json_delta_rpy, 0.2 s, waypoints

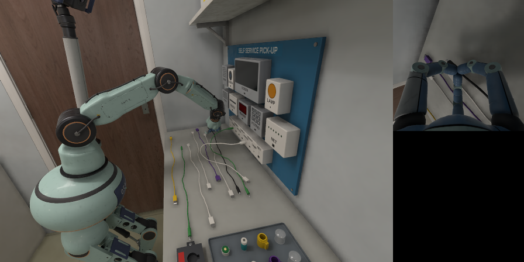R 560 391 31, -3 61 -79, 5 -79 -61, 4, tips 0 -11 130, 8 2 131, -11 4 132. Base. Camera 319 -678 539, 12 90 -42, 98 -17 -9

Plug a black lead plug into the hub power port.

{"arm": {"position": {"x": 0.0, "y": -0.1, "z": -0.2}, "rotation": {"roll": 0.0, "pitch": 0.1, "yaw": 0.0}, "grip": 0.00, "thumb": {"thumb_x": 0.0, "thumb_y": 2.0, "thumb_z": 0.0}, "index": {"index_x": -6.8, "index_y": -0.9, "index_z": -3.4}, "middle": {"middle_x": 5.3, "middle_y": -1.4, "middle_z": -3.5}}, "base": {"forward": -0.1, "left": 0.0, "turn_left": 0.0}}
